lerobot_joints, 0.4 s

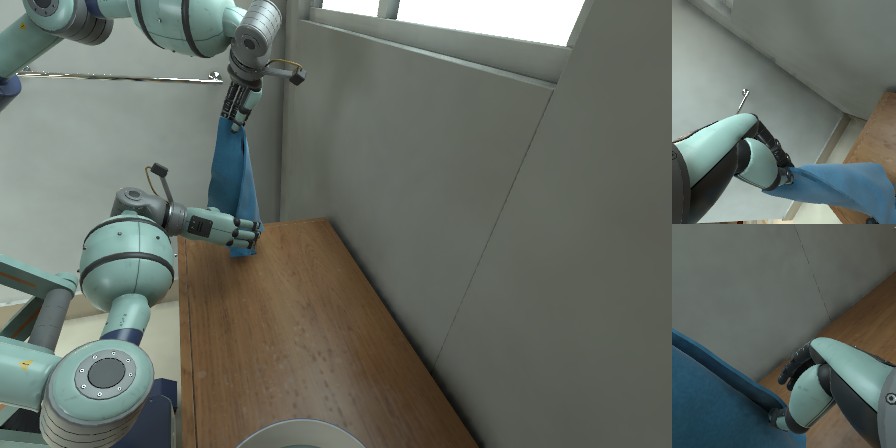R joints 65 24 -79 122 1 -95 151, 565 11 131, 65 59 -48, 67 -74 0, 34, tips 15 23 124, 21 71 125, 4 72 126, -13 72 122. L joints 132 -13 -146 46 130 -114 94, 565 83 323, -34 11 -93, -28 -96 -1, 0, tips 14 -41 125, 21 -51 126, 3 -49 127, -12 -47 122. Torso joints 309. Camera 473 -627 548, 37 76 -53, 92 -37 11
{"right_j1.pos": 64.5, "right_j2.pos": 24.4, "right_j3.pos": -79.3, "right_j4.pos": 121.6, "right_j5.pos": 1.1, "right_j6.pos": -95.4, "right_j7.pos": 151.5, "right_grip.pos": 35, "right_thumb_x.pos": 15.1, "right_thumb_y.pos": 22.8, "right_thumb_z.pos": 123.9, "right_index_x.pos": 21.5, "right_index_y.pos": 71.4, "right_index_z.pos": 125.0, "right_middle_x.pos": 4.0, "right_middle_y.pos": 71.7, "right_middle_z.pos": 125.6, "right_ring_x.pos": -12.6, "right_ring_y.pos": 72.2, "right_ring_z.pos": 121.9, "left_j1.pos": 132.3, "left_j2.pos": -13.4, "left_j3.pos": -145.9, "left_j4.pos": 46.1, "left_j5.pos": 129.8, "left_j6.pos": -114.1, "left_j7.pos": 94.1, "left_grip.pos": 0, "left_thumb_x.pos": 14.3, "left_thumb_y.pos": -41.0, "left_thumb_z.pos": 124.8, "left_index_x.pos": 21.1, "left_index_y.pos": -50.8, "left_index_z.pos": 125.7, "left_middle_x.pos": 3.2, "left_middle_y.pos": -49.2, "left_middle_z.pos": 126.8, "left_ring_x.pos": -12.4, "left_ring_y.pos": -47.2, "left_ring_z.pos": 121.9, "t1.pos": 309.2}

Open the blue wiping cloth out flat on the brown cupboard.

{"right_j1.pos": 64.5, "right_j2.pos": 24.4, "right_j3.pos": -79.3, "right_j4.pos": 121.6, "right_j5.pos": 1.1, "right_j6.pos": -95.4, "right_j7.pos": 151.5, "right_grip.pos": 35, "right_thumb_x.pos": 15.3, "right_thumb_y.pos": 22.6, "right_thumb_z.pos": 123.9, "right_index_x.pos": 21.5, "right_index_y.pos": 71.6, "right_index_z.pos": 125.0, "right_middle_x.pos": 3.3, "right_middle_y.pos": 71.6, "right_middle_z.pos": 125.3, "right_ring_x.pos": -12.6, "right_ring_y.pos": 72.1, "right_ring_z.pos": 121.9, "left_j1.pos": 132.3, "left_j2.pos": -13.4, "left_j3.pos": -145.9, "left_j4.pos": 46.1, "left_j5.pos": 129.8, "left_j6.pos": -114.2, "left_j7.pos": 94.1, "left_grip.pos": 0, "left_thumb_x.pos": 21.0, "left_thumb_y.pos": -80.9, "left_thumb_z.pos": 101.8, "left_index_x.pos": 19.0, "left_index_y.pos": -28.0, "left_index_z.pos": 113.8, "left_middle_x.pos": 5.4, "left_middle_y.pos": -34.5, "left_middle_z.pos": 118.6, "left_ring_x.pos": -12.4, "left_ring_y.pos": -47.1, "left_ring_z.pos": 121.9, "t1.pos": 309.2}
